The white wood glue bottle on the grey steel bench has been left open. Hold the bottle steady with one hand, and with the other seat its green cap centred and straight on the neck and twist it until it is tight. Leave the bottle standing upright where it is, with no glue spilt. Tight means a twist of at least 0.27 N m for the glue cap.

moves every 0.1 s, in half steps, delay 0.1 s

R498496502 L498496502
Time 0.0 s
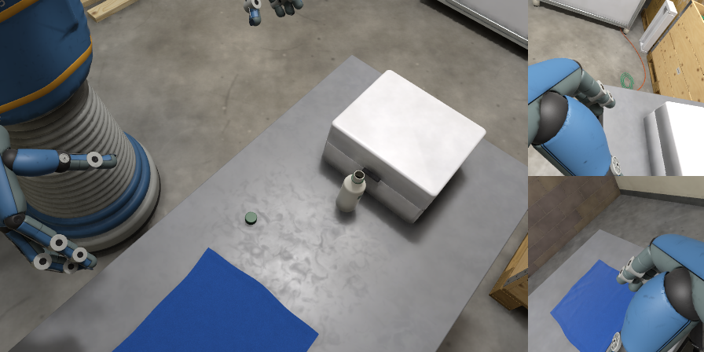C559 R432676334578562509491525404154t526483696i537667699m507668700r478668694e315544362 L513670468547562437446465424154t526517696i537333699m507332700r478331694e402530490

hold
Li502500500m501500500r500517502
Li503500500m502500500r500566490
Li504500500m503500500r502592454
Lm503500500r504576417
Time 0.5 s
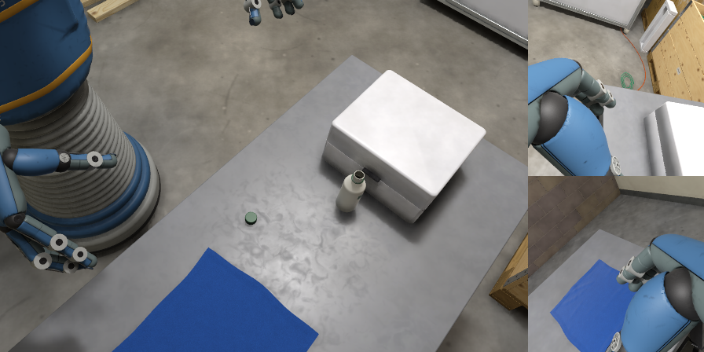C559 R432675334578563509490525404154t526483696i537667699m507668700r478668694e315544363 L513670469547562437446465424154t526517696i539333699m508332700r478361695e402530490

Lr504533429
hold
L498498500r500499490
Rt500501500i500499500m500499500r500499500 Lt500499500i500501501m500501500
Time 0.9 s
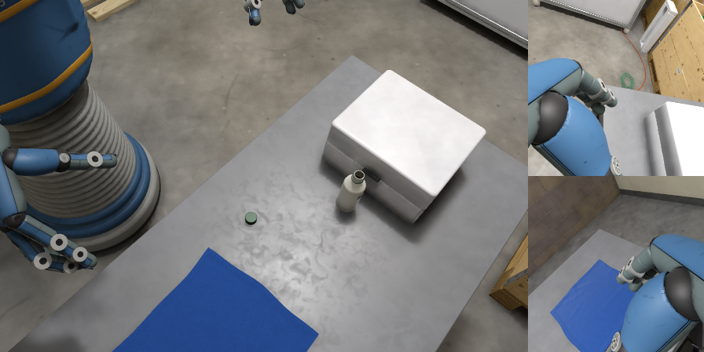C559 R432675334578563509491525404154t526483696i537667699m507668700r478668694e315544363 L513670468547562437446465424154t526518696i541333699m511332700r482436608e401530490

R496502502t500509502i500491501m500491500r500491500 L505496488502504498500t500491502i500513501m500509500r500500499
R496510502498498498500t500512502i500487501m500488500r500488500 L516494469506510498500t500486502i500515501m500512500
R496520506498496494500t500515501i500487500m500488500r500488500 L532492440510518497500t500487501i500511500m500512500
R496528506496494492500t500511500i500488500m500488500r500488500 L549492413514526495500i500510499m500512500
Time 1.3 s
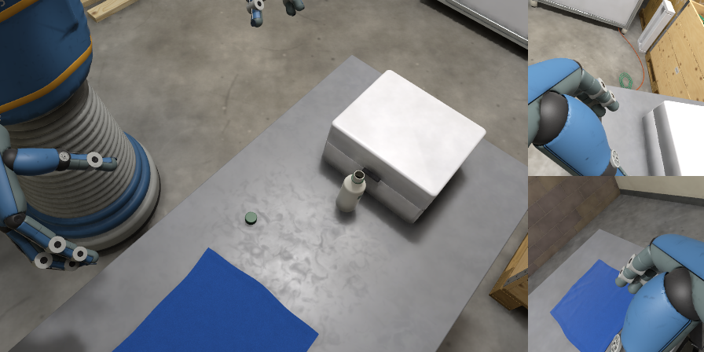C559 R432676335578562509491525403137t527493698i537655700m507657700r478658694e315545360 L515670465546563437443466425137t526508698i541347700m511343699r482435606e402531488

R496534508495492490500t500509499i500488500m500488500r500488500 L560490396518530493500i500511500m500512500
R494536508495492490500t500510500i500487500m500488500r500488500 L564492390520534493500t500500498i500511500m500512500
R495536510497490490500t500512500i500488500m500488500r500488500 L563490388522536493500t500496498i500513500m500512500
R495534512497490490500t500512500i500495500m500488500r500489500 L563492388521538491500t500490500i500512500m500512500
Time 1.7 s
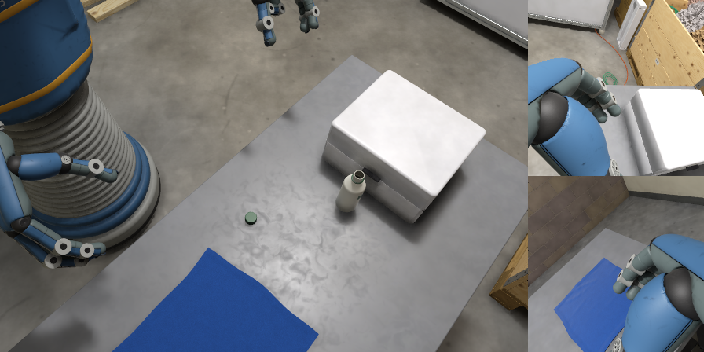C559 R432683336580559510496522402107t527508698i537638700m507642700r478642694e315554350 L524670448536568436429475434116t527502698i541361700m511358699r482435606e407536481

R497534512497490490500i500495500m500495500r500495500 L562494390521538491500t500488500i500512500m500512500
R499536512495492490500t500502500i500497500m500496500r500496500 L560496394519538491500t500488500i501512500m500512500
R501536510495492490500i500498500m500499500r500498500 L560498396519538491500t500489500i500511500m500512500
R501536510495492490500t500507500i500496500m500496500 L558500400519538491500t500489500i500505500m500510500
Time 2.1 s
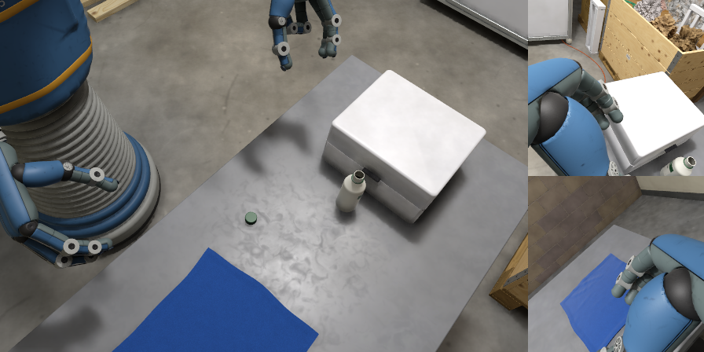C559 R432689338583555513503519402090t527516698i537632700m507633700r478634694e316564342 L534670429524575439415486449085t527487698i542377700m511374700r482435606e415541477

R501536510495492490500t500503500i500498500m500499500 L555504407519538489500t500489500i500503500m500505500
R501536510497492490500t500507500i500496500m500497500 L551506411519538489500t500489500m500503500
R503534510497490490500t500497500i500502500m500501500 L549506415519538489500t500501500i500501500m500501500
R505534510497490490500 L547508417519538489500t500494499i500505499m500505499r500500498
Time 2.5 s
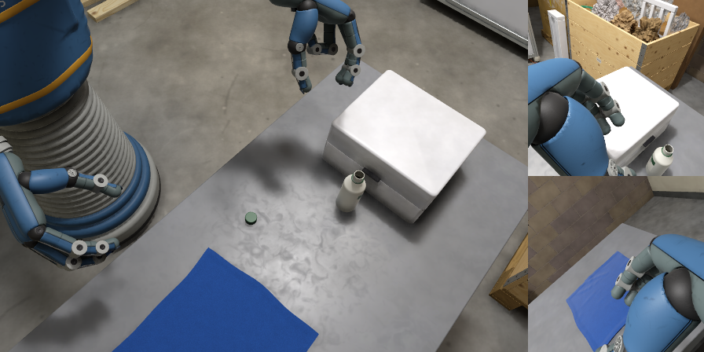C559 R433695339585551516509516402082t527522698i537629700m507630700r478633694e317574335 L543672412513582445405495469066t527473698i542382700m511382700r482435606e426548475

R505534510495490490500 L543512421519538491500t500496500i500501500m501500500r500500501
R505534510495492490500 L542514425519538491500t500494500i500499500m500499500r500500501
R505532510495492490500 L540516431517538489500t500496500i499500500m500501500r500500501
R507530510495492490500 L536516436517538489500t500498500i500499500m500499500
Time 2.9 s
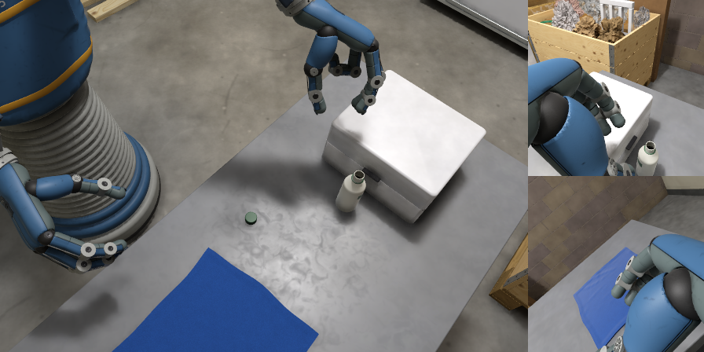C559 R434701341586547519515512402088t527518698i537631700m507632700r478633694e318584330 L550675399505589454400501492061t527470698i542383700m511383699r482435607e438556476

R507530510495492490500 L533520442517538489500
R507530510495492490500 L531522444517538491500e587578519
R509532510495490490500 L529524448517540491500
R510530507495490490500 L527526452517538491500
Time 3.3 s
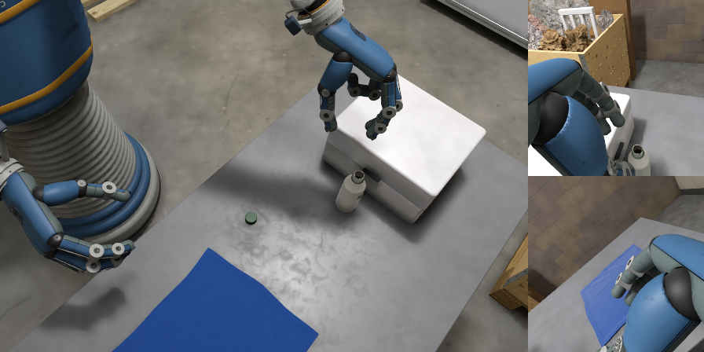C559 R435706342588543522520509402088t527518698i537631700m507632700r478633694e320591328 L555679390500593464401504513060t527468698i542383699m511382699r482435607e447563478

R510530507495492490500 L524528459517538489500
R509528510496492492500 L520530463515538489500
R511528509496492492500 L516534467515540491500
R513526509495492490500 L514536471517540491500
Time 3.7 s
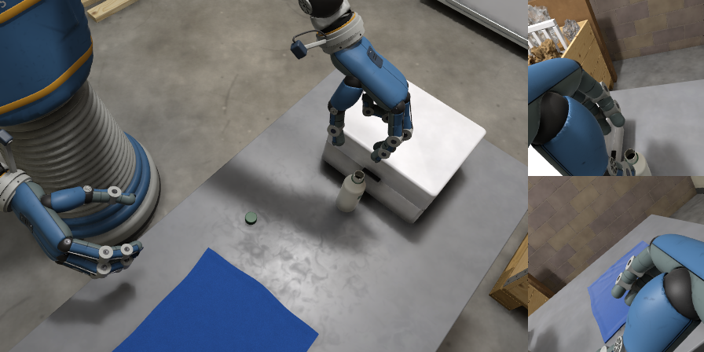C559 R438712343589538526526504404088t527518698i537631700m507632700r478633694e322602325 L560686381497598479408505539060t527468698i542383699m511382699r482435607e461579482

R514528507498492492500 L513538477517538491500
R514528507498492492500 L509540479517538491500
R514524507 L505540486515536491500
R512522507 L502538492514532493500
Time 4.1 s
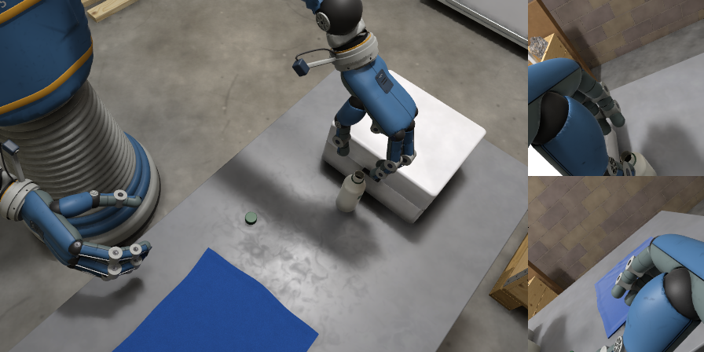C559 R441717345589535530532501405088t527518698i537631700m507632700r478633694e324610324 L562693377497600492420502560060t527468698i542383699m511382699r482435607e468594481

R511518509 L500532496510526493500
R508512506 L496524500508520496500
R504508506 L496514500504512496500
L494506502502506498500
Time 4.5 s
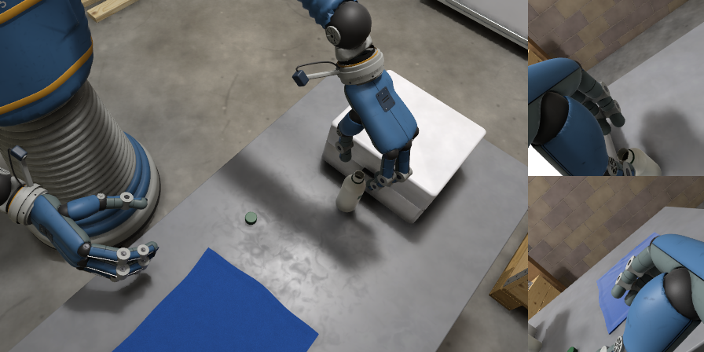C559 R443720346589534530532500405088t527518698i537631700m507632700r478633694e326612324 L563698377499600499429500571060t527468698i542383699m511382699r482435607e470600480

hold
hold
hold
hold
hold
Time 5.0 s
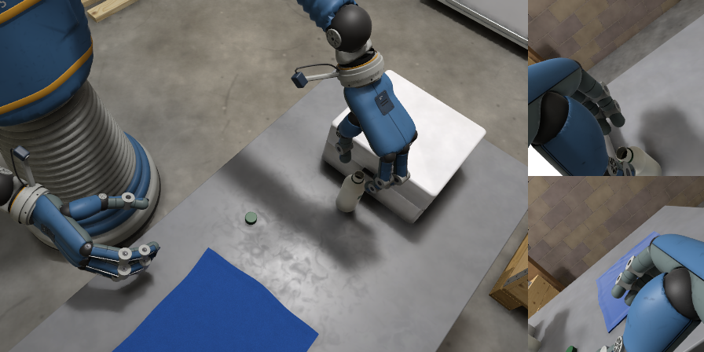C559 R443721346589534530532500405088t527518698i537631700m507632700r478633694e327613325 L563700376500600500431500572060t527468698i542383699m511382699r482435607e470602480

R498496500
R496494502
hold
L494494502
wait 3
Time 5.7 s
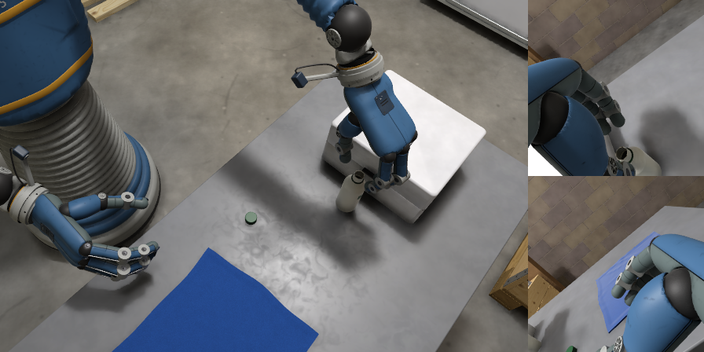C559 R443721346589534530532500405088t527518698i537631700m507632700r478633694e327613325 L563699376500600500431500572060t527468698i542383699m511382699r482435607e470602480

L500502506t500495500i500504500m500505500
L507508512t500494500i500506500m500506500
L509522513t500497500i500501500m500501500r500500499
L507532512t499499500i500502500m500502500r500500499
L503536510t499497500i500504500m500505500r500500501
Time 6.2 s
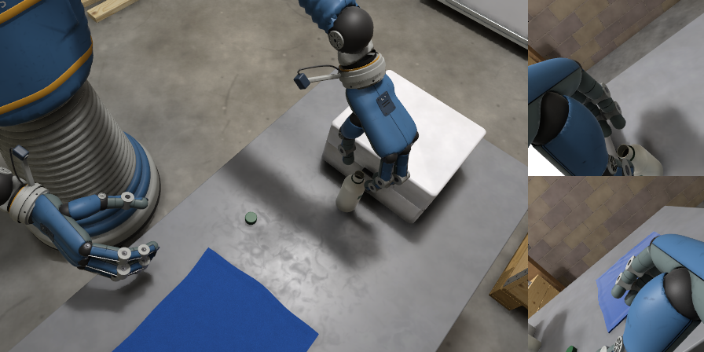C559 R443721346589534530532500405088t527518698i537631700m507632700r478633694e327613325 L565702378500600500431500572051t527463698i542386700m511386699r482435606e471604480

L498534506t500496500m500505500r500500501
R498496500 L496526504t500496500i500504500m500505500
L494518504t500500499i500499500m500500501
L494508502t500495499i500502499m500502499r500500498
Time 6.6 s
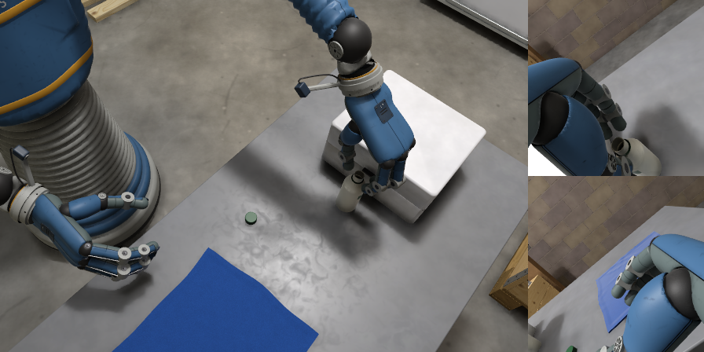C559 R443721346589534530532500405088t527518698i537631700m507632700r478633694e327613325 L565709378500600500431500572042t527460698i542391699m511392700r482435607e472608479

Lt500498500i500502500m500501500r500500499
Li500501500m500502499
Lt500496499i500502500m500504499r500500496
Lt500497500i500503500m500504500r500500501
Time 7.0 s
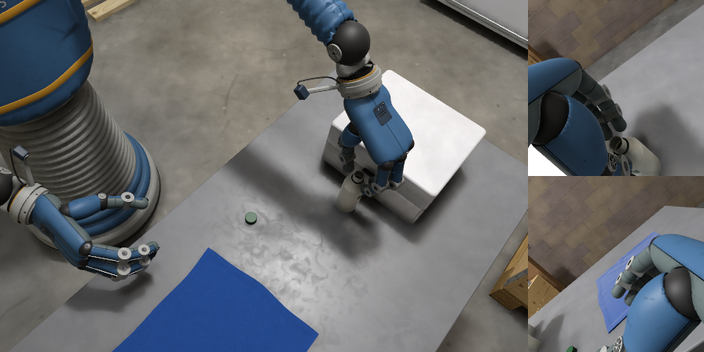C559 R443721346589534530532500405088t527518698i537631700m507632700r478633694e327612325 L565710378500600500431500572037t527457697i542393699m511394699r482435605e472609479

Lm500503501
Lt500499501i500503501m500503501
Lt500498500i500503500m500504500
Lt500497500i500505500m500505500
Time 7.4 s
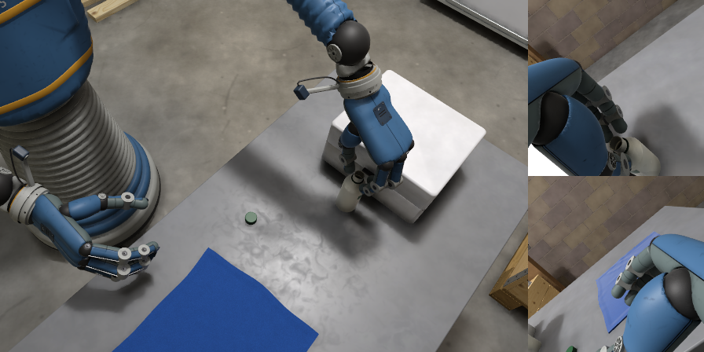C559 R443721346589534530532500405088t527518698i537631700m507632700r478633694e327613325 L565710378500600500431500572030t527454698i542397700m511399699r482435607e472609479

Lt500496500i500505500m500505500
Li500504500m500505500
Lt499497500i500505500m500505500
Lt499497500i500505500m500505500
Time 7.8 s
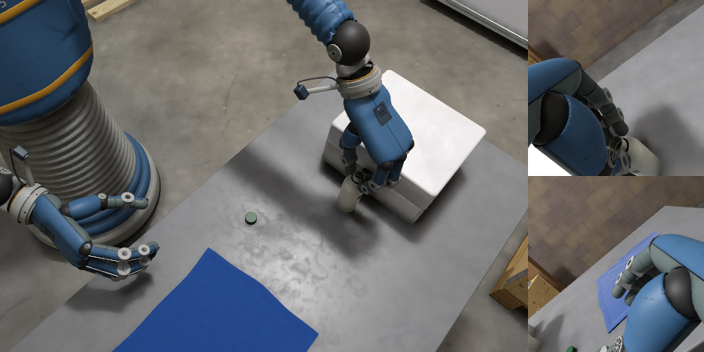C559 R443721346589534530532500405088t527518698i537631700m507632700r478633694e327613325 L565710378500600500431500572021t527450698i542402700m511405700r482435607e472609479

Lt500496500i500505500m500505500
Lt500501500i500505500m500501500
Li500505500
Lt500496499i500501499m500503499
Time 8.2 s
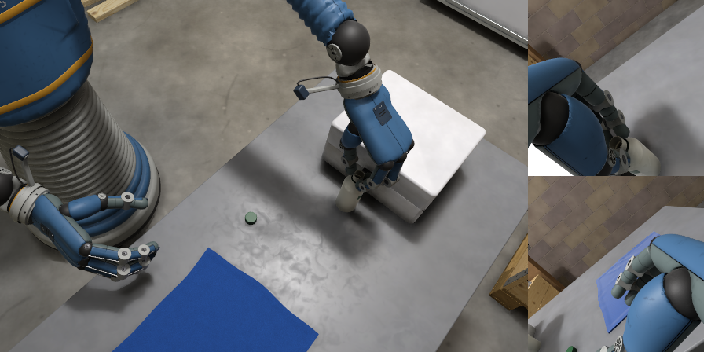C559 R443721346589534530532500405088t527518698i537631700m507632700r478633694e327613325 L565709378500600500431500572017t526451698i542408700m511408700r482435607e472609479

Lt501489498i499502499m500504499r500500496
Lt501490498i499501499r500500495
L494496504t501491498i499503499m500505498r500500495
Li499504498r500500495
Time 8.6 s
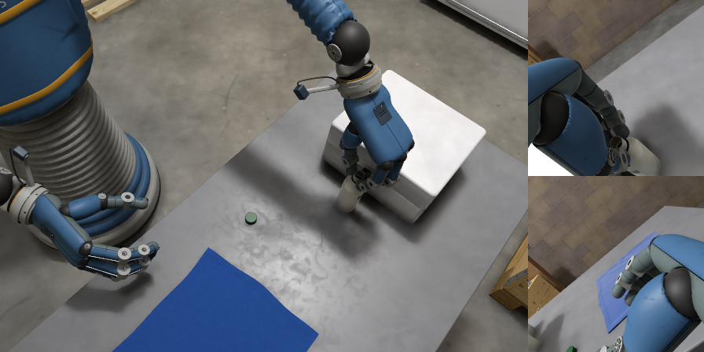C559 R443721346589534530532500405088t527518698i537631700m507632700r478633694e327613325 L565709378500600500431500572015t527448698i542407700m511408700r482435602e472608479

Lt500491498r500500495
L494490502r500499495
L492480502r500499496
L484466497m499506497r500499496
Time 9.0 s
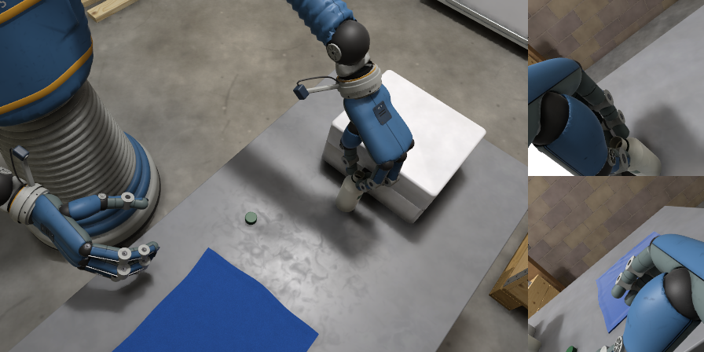C559 R443721346589534530532501405088t527518698i537631700m507632700r478633694e327613325 L565709378500600500431500572014t526448698i541407699m512408700r482434595e472608479

L473450490r500499496
L453444479t501490497i499505498r500499497
L424450470t502488497i499506499m500506498r500498498
L402460464
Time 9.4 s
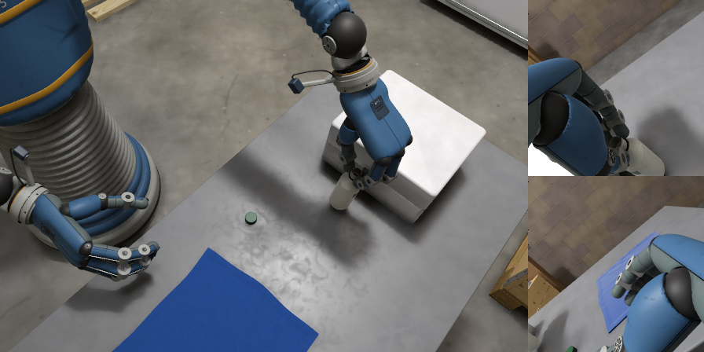C559 R443720346589534530532500405088t527518698i537631700m507632700r478633694e327612325 L561703376500600500431501572013t526447698i541407699m511409699r482433591e470602480

L390470463m500506497r500498499
L386480467t501489497i499507498e460454468
L386486469e458460466
L386490471e456466463
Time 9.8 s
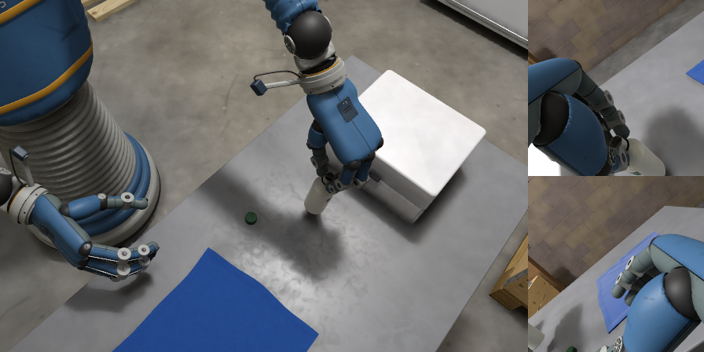C559 R443721346589534530532501405088t527518698i537631700m507632700r478633694e327613325 L543699370501600499431502572013t526447698i542407700m511410699r482431590e462586476

L384492473502502504500e447466455
L382494473e443470453
L382498473e439474452
L384498473e437478450
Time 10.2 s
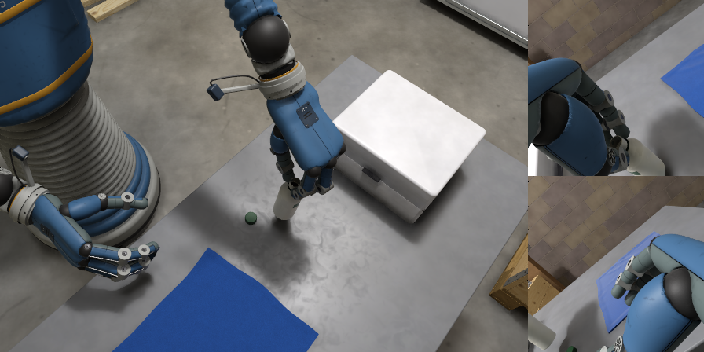C559 R443721346589534530532501405088t527518698i537631700m507632700r478633694e327613325 L521698364501600499431501572012t526447698i542407700m511410699r482431590e447573469

L384500475e435482450
L384502477502500502500e433486450
L383504479
L383506481
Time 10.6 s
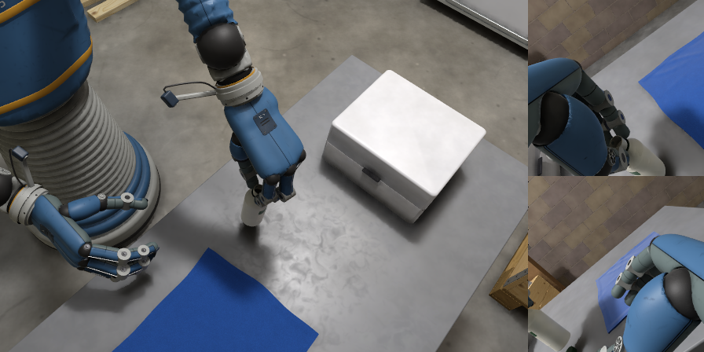C559 R443721346589534530532501405088t527518698i537631700m507632700r478633694e327613325 L502699360500600499431501572012t526447698i542407700m511410699r482431590e432566460

L385506481
L385510481
L387512481
L393516484
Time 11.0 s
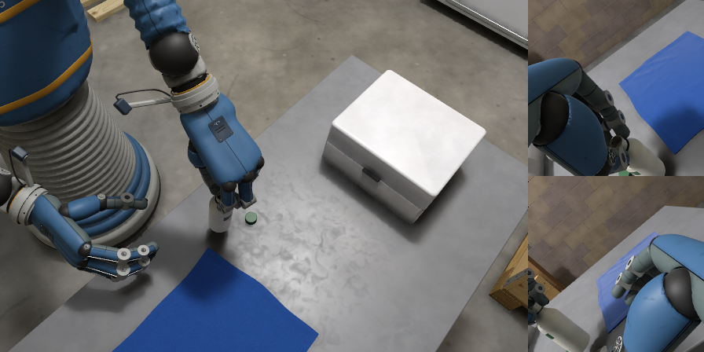C559 R443721346589534530532501405088t527518698i537631700m507632700r478633694e327613325 L485701357501600499431501572012t526447698i542407700m511410699r482431590e419563455

L403516486
L419518491
L437516492e481518479
L452518495e505518488
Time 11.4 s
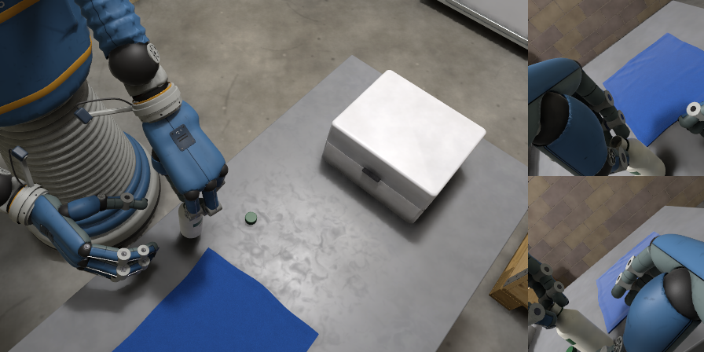C559 R443721346589534530532501405088t527518698i537631700m507632700r478633694e327613325 L468705354501600500431501572012t526447698i542407700m511410699r482431590e402563447

L466516498e522518493
L478514499e528518496
L486512501e532518496
L490508503t503489497i498507497e532516498
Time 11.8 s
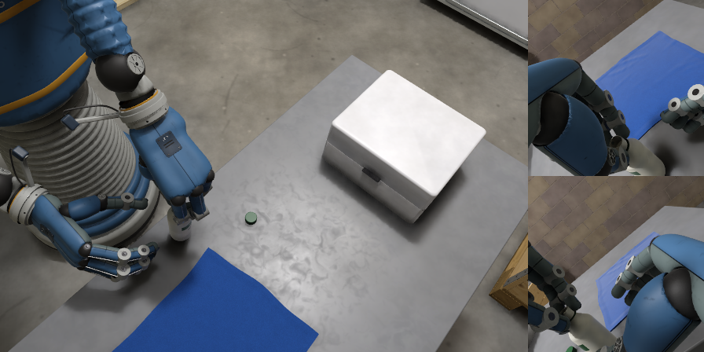C559 R443721346589534530532501405088t527518698i537631700m507632700r478633694e327613325 L463708353500600500431500572012t526447698i542407700m511410699r482431590e401564446

hold
L498498504
hold
hold
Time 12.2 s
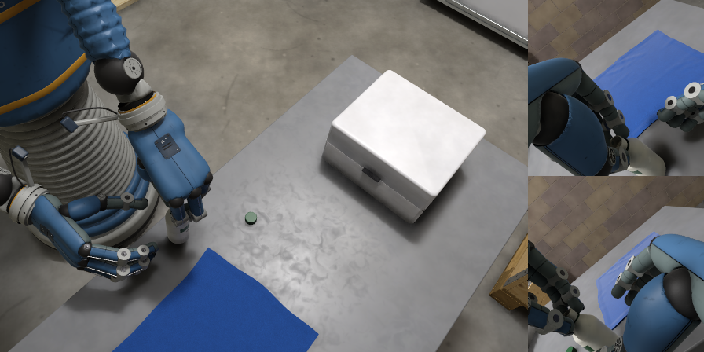C559 R443721346589534530532501405088t527518698i537631700m507632700r478633694e327613325 L463709353500600500431500572012t527447698i541407700m511410699r482431590e402564446

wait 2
L498494506
hold
L498492506
hold
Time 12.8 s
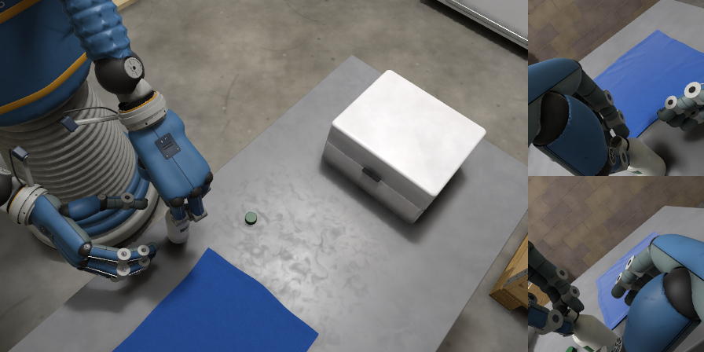C559 R443721346589534530532501405088t527518698i537631700m507632700r478633694e327613325 L463709353500600500431500572012t527447698i541407700m511410699r482431590e402564447

hold
L498496504
hold
L498498504t501492498i499505498m500503499
Lt500498500i500501500m500501500
Lt500501500i500499500m500499500
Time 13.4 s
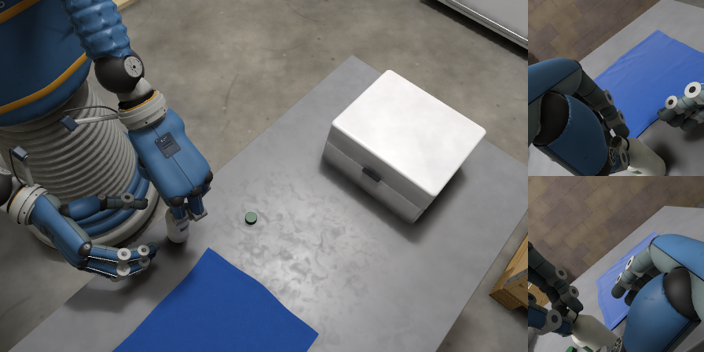C559 R443721346589534530532501405088t527518698i537631700m507632700r478633694e327613325 L463709354500600500431500572012t527447698i542407700m511410699r482431590e402564447

Lt500502500i500498500m500498500
Lt500503500i500497500m500496500
Lt500505500i500494500m500492500r500501502
Lt500509500i500490500m500487500r500502507
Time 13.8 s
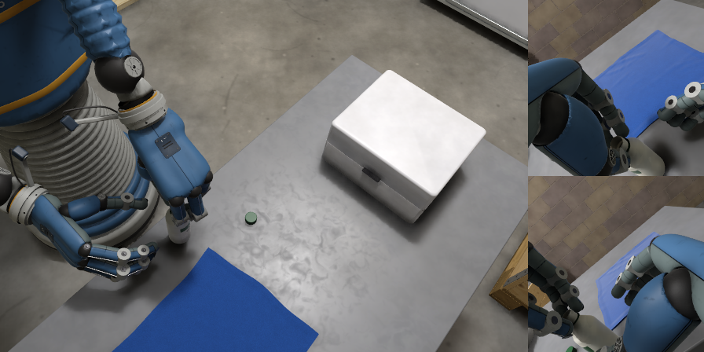C559 R443721346589534530532501405088t527518698i537631700m507632700r478633694e327613325 L463709354500600500431500572019t527450698i542404700m511407699r482431590e402564447

Lm500489500r500502508
Lt500504500r500501509
Lt500499500r500502508
L498494504t500503500i500495500m500495501r500502507
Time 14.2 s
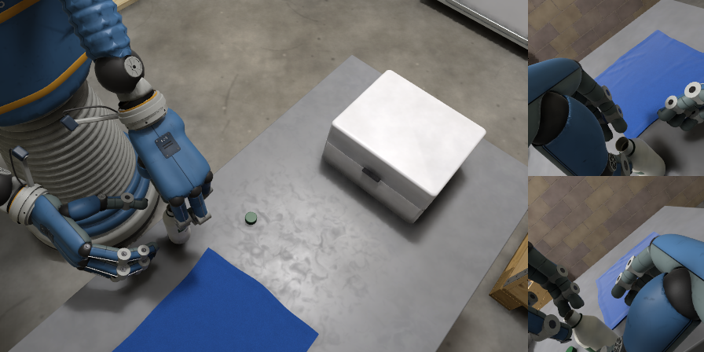C559 R443721346589534530532501405088t527518698i537631700m507632700r478633694e327613325 L463709354500600500431500572037t527458698i542395700m511395699r482433599e402564447

L498482504t500505500i500493500m500493501
L498468504m500494500
L498450502t500503500
L508440506500498500500
